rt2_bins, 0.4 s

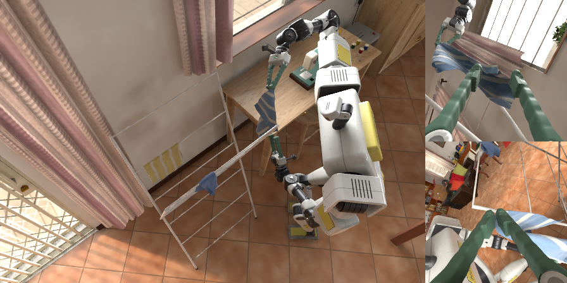R 421 -196 1323, 24 88 -40, 61 -46 -65, 2. L 347 -193 888, 32 -59 74, 34 -66 -67, 50. Camera 554 772 2408, 8 -51 -85, -99 -10 -4

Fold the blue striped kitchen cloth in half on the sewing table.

0 128 128 128 128 128 128 255 133 113 146 128 128 128 157
